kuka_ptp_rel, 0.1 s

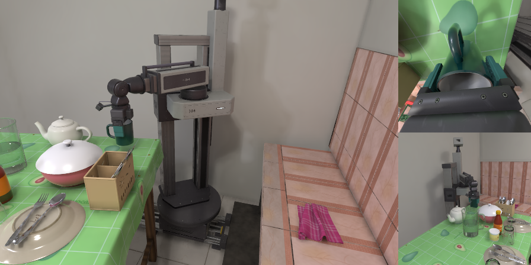R joints 66 11 11 0 -90 48, 225 -383 303, 0 0 -100, -92 39 0, 80. Torso joints 616. Base. Camera 1224 -410 729, -85 32 -41, 35 94 3

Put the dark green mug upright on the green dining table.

GRIP(60.0)
SET_torso({t1 -1.6})
